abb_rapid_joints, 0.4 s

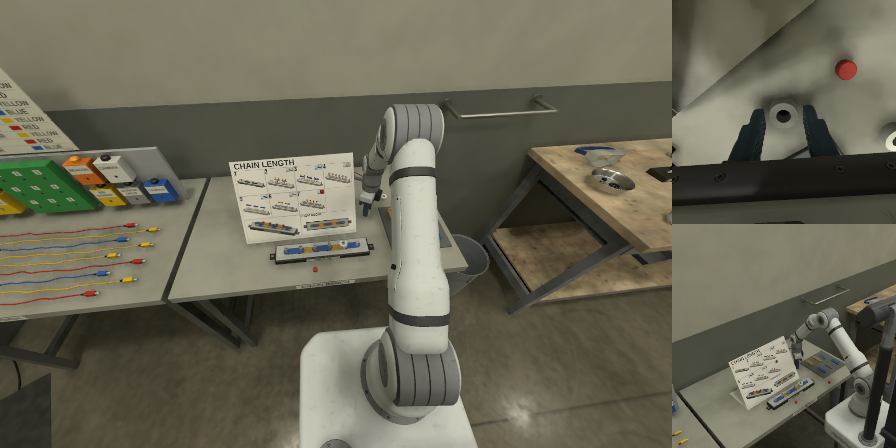R joints 4 48 92 0 40 -66, 648 -41 884, 0 0 -100, 88 -47 0, 36. Torso joints 552. Base. Camera 1 144 1580, 64 -5 -77, -8 -100 0
MoveAbsJ [4.0,47.5,92.0,-0.3,40.4,-65.8], vmax, fine, tool0;
g_MoveTo 36.5;
Set_torso [552.4];
Set_base [0.0,0.0,0.0];

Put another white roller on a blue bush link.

MoveAbsJ [4.0,48.4,91.9,-0.3,39.6,-65.8], vmax, fine, tool0;
